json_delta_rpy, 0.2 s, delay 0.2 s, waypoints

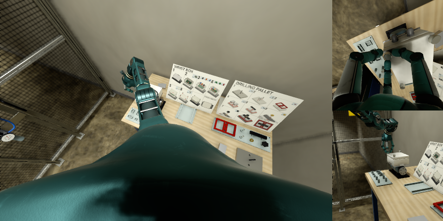R 601 242 178, 4 0 -100, 27 -96 1, 25, tips 0 -21 152, 18 10 152, -18 10 151. Base. Camera 94 1 853, 45 1 -89, 1 -100 0

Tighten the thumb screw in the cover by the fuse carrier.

{"arm": {"position": {"x": -0.3, "y": 0.0, "z": 2.4}, "rotation": {"roll": -7.7, "pitch": -9.6, "yaw": 55.3}, "grip": 0.19, "thumb": {"thumb_x": 0.0, "thumb_y": 0.0, "thumb_z": 0.3}, "index": {"index_x": 0.5, "index_y": 0.3, "index_z": 0.0}, "middle": {"middle_x": -2.1, "middle_y": 1.0, "middle_z": 1.0}}, "base": {"forward": -0.2, "left": 0.0, "turn_left": -0.1}}
